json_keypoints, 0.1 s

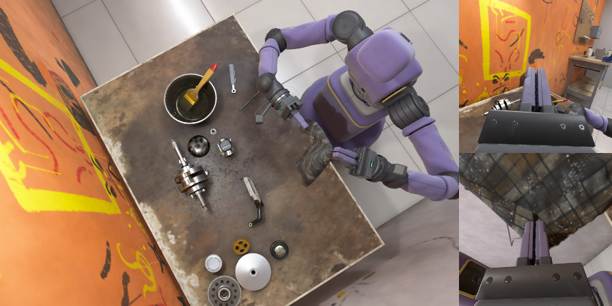R 413 37 191, -11 99 8, 20 10 -97, 2. L 438 161 386, 62 -68 39, -73 -68 -1, 2. Camera 729 160 1185, -8 -16 -98, -86 51 -1
{"right": {"points": [426.3, -81.7, 180.7, 411.0, 36.0, 201.3, 415.4, 38.3, 180.1]}, "left": {"points": [363.5, 242.4, 338.6, 430.3, 153.9, 385.6, 446.4, 168.8, 385.8]}}

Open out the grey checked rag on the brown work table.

{"right": {"points": [421.7, -100.5, 201.6, 406.0, 18.6, 211.9, 412.6, 19.1, 189.8]}, "left": {"points": [354.8, 240.3, 336.2, 430.1, 159.0, 383.9, 446.3, 177.6, 383.7]}}
